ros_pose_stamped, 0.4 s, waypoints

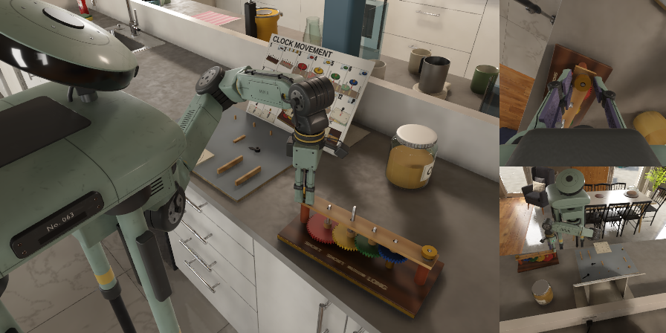R 482 -247 122, 1 0 -100, 93 37 1, 37. Base. Camera -116 -616 719, 59 54 -60, 65 -76 -5
pose: {position: {x: 0.4817, y: -0.2474, z: 0.1221}, orientation: {x: 0.562, y: 0.827, z: 0.001, w: 0.004}}
gripper: {position: 0.0372}
base: {forward: 0.0000, left: 0.0000, turn_left: 0.000}

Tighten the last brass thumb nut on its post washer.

pose: {position: {x: 0.4817, y: -0.2469, z: 0.1232}, orientation: {x: 0.143, y: 0.990, z: 0.000, w: 0.002}}
